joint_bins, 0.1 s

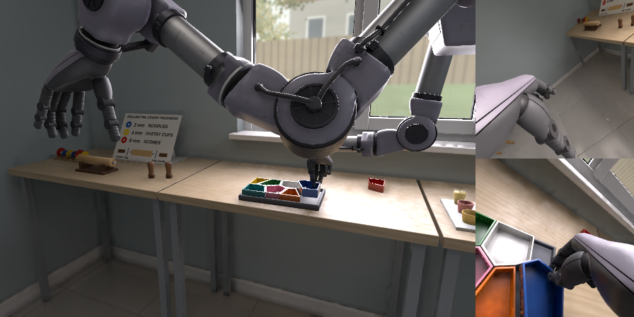R joints 2 -5 84 -36 -94 102, 381 -327 72, 0 10 -100, -21 -97 -9, 0, tips 15 41 124, 21 55 125, 5 54 124, -12 42 56, -28 39 51. L joints 30 27 96 27 -88 3, 593 425 352, 0 0 -100, -100 0 0, 96, tips 15 12 123, 26 -105 124, 5 -106 125, -16 -106 122, -40 -102 103. Torso joints 677. Base. Camera 119 773 429, 46 -86 -23, -88 -47 -1

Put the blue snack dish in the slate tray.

128 128 127 128 128 128 0 128 128 128 128 128 128 128 128 128 128 128 128 128 128 128 128 128 128 128 128 128 255 128 128 128 128 128 128 128 128 128 128 128 128 128 128 128 128 128 128 128
